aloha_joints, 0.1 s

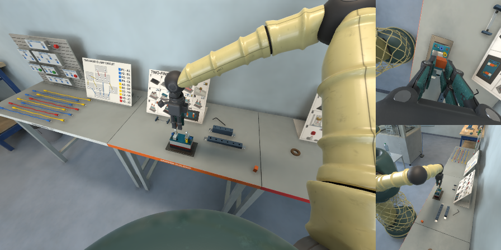R joints 122 24 53 112 112 60 5, 656 -15 185, 0 0 -100, 92 -39 0, 21. Torso joints 704. Base. Head -6 45. Camera 131 -9 705, 70 -7 -71, -11 -99 0
[2.136, 0.421, 0.917, 1.954, 1.959, 1.047, 0.089, 0.19, 0.704, 0.000, 0.000, 0.000, -0.106, 0.790]

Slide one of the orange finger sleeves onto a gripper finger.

[2.133, 0.421, 0.915, 1.953, 1.957, 1.045, 0.089, 0.09, 0.704, 0.000, 0.000, 0.000, -0.105, 0.790]
